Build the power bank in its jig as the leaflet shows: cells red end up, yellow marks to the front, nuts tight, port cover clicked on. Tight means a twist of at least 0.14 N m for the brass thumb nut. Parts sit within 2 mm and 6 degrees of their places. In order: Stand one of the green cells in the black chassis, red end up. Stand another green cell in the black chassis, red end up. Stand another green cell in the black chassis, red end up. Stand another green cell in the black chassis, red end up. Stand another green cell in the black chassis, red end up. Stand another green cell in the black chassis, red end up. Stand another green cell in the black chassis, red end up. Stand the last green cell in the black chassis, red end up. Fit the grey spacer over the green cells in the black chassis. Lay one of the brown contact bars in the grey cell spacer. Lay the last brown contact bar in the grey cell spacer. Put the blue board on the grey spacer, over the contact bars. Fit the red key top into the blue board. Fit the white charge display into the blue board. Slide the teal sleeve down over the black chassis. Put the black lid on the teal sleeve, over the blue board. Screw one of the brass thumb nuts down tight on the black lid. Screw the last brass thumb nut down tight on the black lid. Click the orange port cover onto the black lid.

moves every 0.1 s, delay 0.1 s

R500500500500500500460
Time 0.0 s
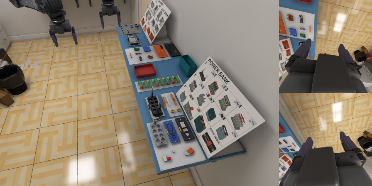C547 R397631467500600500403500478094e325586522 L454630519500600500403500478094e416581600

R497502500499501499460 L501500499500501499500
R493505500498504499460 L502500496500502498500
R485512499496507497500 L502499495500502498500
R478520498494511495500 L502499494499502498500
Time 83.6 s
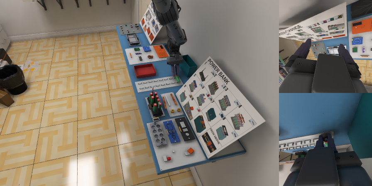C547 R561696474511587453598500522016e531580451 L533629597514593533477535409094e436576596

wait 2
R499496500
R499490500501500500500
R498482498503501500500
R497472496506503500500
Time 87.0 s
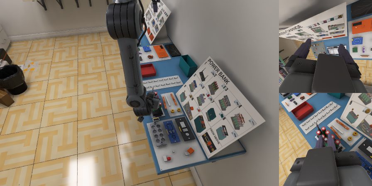C547 R519674406530556577593500464016e489555372 L533629597514593533477535409094e436576596

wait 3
R501501500
R501503500501500501500
R501504501
R502503502
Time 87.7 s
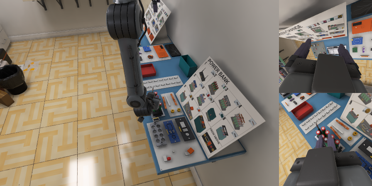C547 R520675406529556578593501464016e490556374 L533629597514593533477535409094e436576596

R501503501
R500502499501500499500
R499502498503500498500
R499503498504500498500
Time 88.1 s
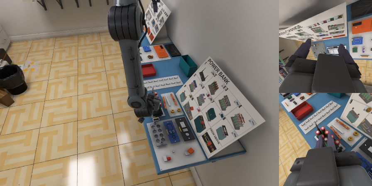C547 R520676406530554579593501464016e490559376 L533629597514593533477535409094e436576596

R499504498504500498500
R499503498503500498500
hold
hold
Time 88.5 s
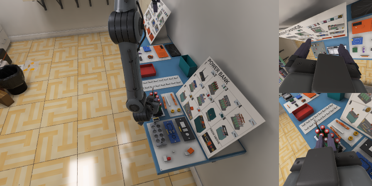C547 R519678405531550581593500464016e489563380 L533629597514593533477535409094e436576596

hold
hold
R500500500500500500515
R500500500500500500506
hold
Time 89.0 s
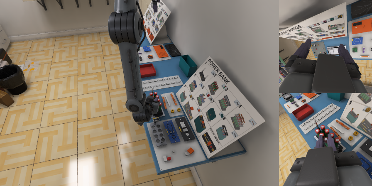C547 R519678405531550581593500464022e489563379 L533629597514593533477535409094e436576596

hold
R500499500
R500495500
R500490500
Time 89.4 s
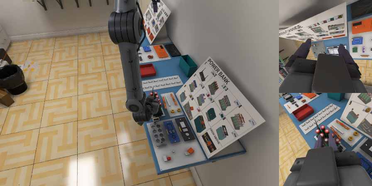C547 R520677405531550581593500464022e489562378 L533629597514593533477535409094e436576596

R500483499
R499477500500500500540
R498473500499500501500
R494474500497498502500
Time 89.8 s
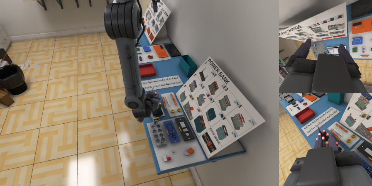C547 R519667405531551580593500464022e488551370 L533629597514593533477535409094e436576596

R487480501492493504500
R477489502487488506500
R468496503482481508500
R461501502477480509500
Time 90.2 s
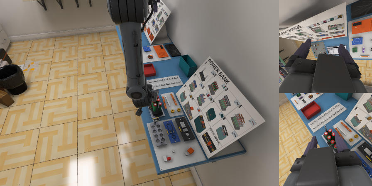C547 R509662406512568573598503481062e497535362 L533629597514593533477535409094e436576596

R460505500471489506500
R458507498467498503500
R459506496466504501500
R463503494469505500500
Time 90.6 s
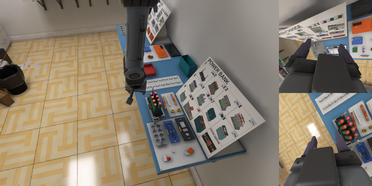C547 R490664405503596529599502485062e499527359 L533629597514593533477535409094e436576596

R465501494474504501500
R471501495479502502500e491512503
R480501497486500502500e494511503
R490501498491499502500
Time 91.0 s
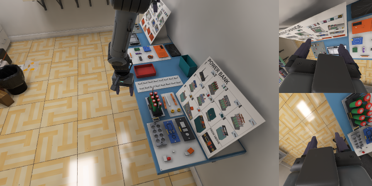C547 R479664403501600504599500483062e495531360 L533629597514593533477535409094e436576596

R494500498
R499500500
hold
hold
B499498502
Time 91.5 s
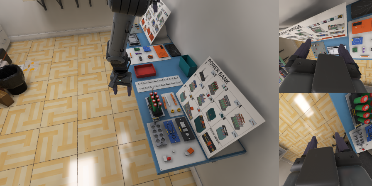C547 R478664403500600500599500484062e494532361 L533629597514593533477535409094e436576596

B497490511
B495476525
B493463539
B491452550
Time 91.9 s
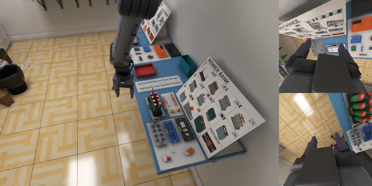C547 R486664392500600500600500493062e504532353 L524629590511593534485535408094e430576583

B489445558
B489441562
B489442562
B490446557
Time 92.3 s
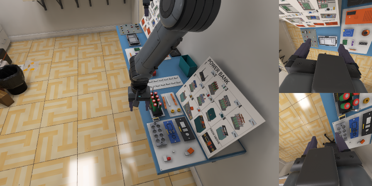C547 R505664373500600500600500509062e532532336 L509629575505594535501535406094e416576549

B491454550
B493464539
B495476526
B498490511
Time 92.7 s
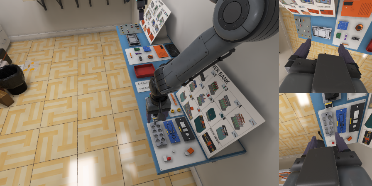C547 R522664361500600500598500522062e552532328 L500629561501593536513535407094e411576525

hold
hold
hold
hold
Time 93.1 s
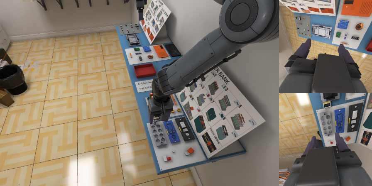C547 R521664362500600500598500522062e552532328 L500629562500593536512535407094e411576525

hold
hold
R501511500
R503524500
R504538502
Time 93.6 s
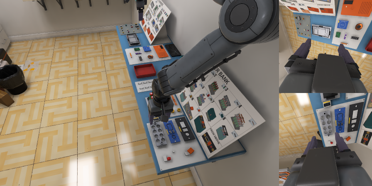C547 R522670361500600500598500522062e550535329 L500629562500593536512535407094e411576525

R505545501
R503538501500499500500
R501524500
R501511499
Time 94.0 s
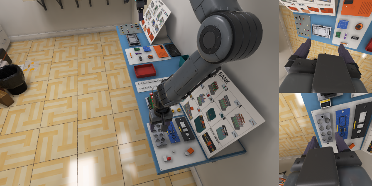C547 R523686362500600500597500522062e544547332 L500629562500593536512535407094e411576525

hold
hold
R500500500
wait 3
R500506501
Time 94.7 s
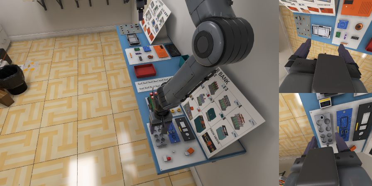C547 R523686362500600500597500522062e543548333 L500629562500593536512535407094e411576525

R500513502
R499519502
R500521501
R500516500
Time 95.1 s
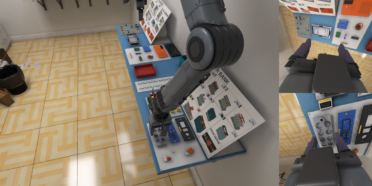C547 R523694362500600500597500523062e540554336 L500629562500593536512535407094e411576525

R500509500
R500504500
hold
hold
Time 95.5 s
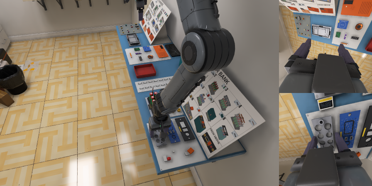C547 R523696362500600500597500523062e539556337 L500629562500593536512535407094e411576525

R500500500500501500460
R500500500500501500460
R500500500500500500460
R500500500500500500460
R500500500500500500460
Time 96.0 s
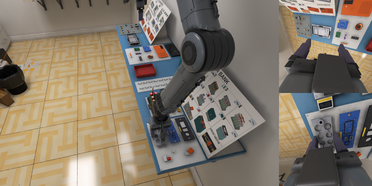C547 R523696362500600500598500522050e539556337 L500629562500593536512535407094e411576525

R500500500500500500490
R500500500500500500490
R500500500500500500490
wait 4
R500495500
R500489501
R500480502
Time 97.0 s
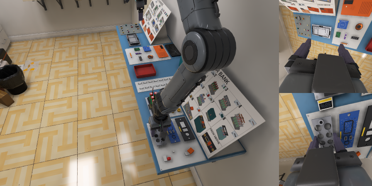C547 R523694363500600500598500522050e540554336 L500629562500593536512535407094e411576525

R500470505
R500461510
R500456516
R500457524
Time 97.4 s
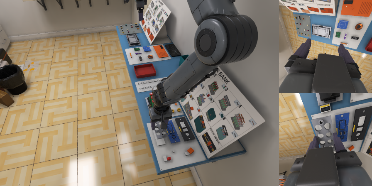C547 R523675368500600500598500522050e546543331 L500629562500593536512535407094e411576525

R500463532
R500474541
R500485548
R500494553
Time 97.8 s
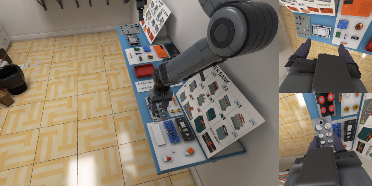C547 R523665387500600500598500522050e548542331 L500629562500593536512535407094e411576525

R499500552
R499505546
R500507537
R500507524
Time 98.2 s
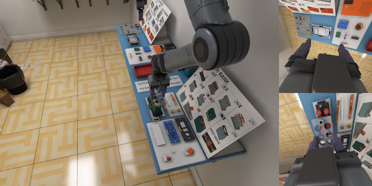C547 R523667406500600500598500522050e543555337 L500629562500593536512535407094e411576525

R500506513e499511509
R501503505
hold
R500500500
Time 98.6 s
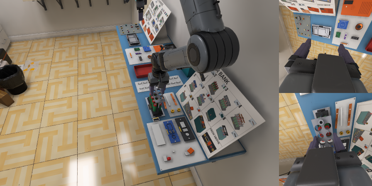C547 R523669408500600500598500522050e543558340 L500629562500593536512535407094e411576525

R499500500500499500500
hold
R500500500
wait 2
R499500500
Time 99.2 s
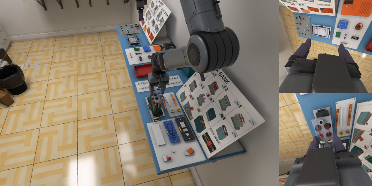C547 R523669408500600500597500523050e543558340 L500629562500593536512535407094e411576525

R497501500
R497502501
R499504501
R500505500
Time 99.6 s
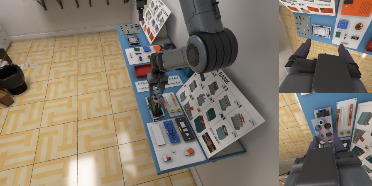C547 R522670408500600500597500523050e542558340 L500629562500593536512535407094e411576525

R500505499
R500506499
R500506500
R500505499
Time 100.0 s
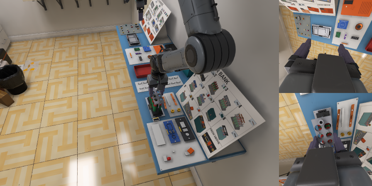C547 R522672408500600500597500523050e542560341 L500629562500593536512535407094e411576525

R500505499
R500506500
R500506499
R500505499
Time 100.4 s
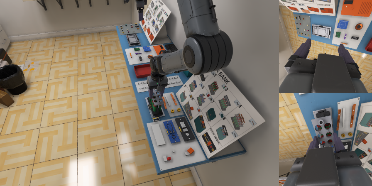C547 R522675408500600500597500523050e541561342 L500629562500593536512535407094e411576525

R500505499
R500506499
R500500500
hold
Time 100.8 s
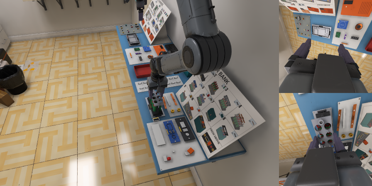C547 R522676408500600500597500523050e541561342 L500629562500593536512535407094e411576525

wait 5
R500500499
R501501498
hold
hold
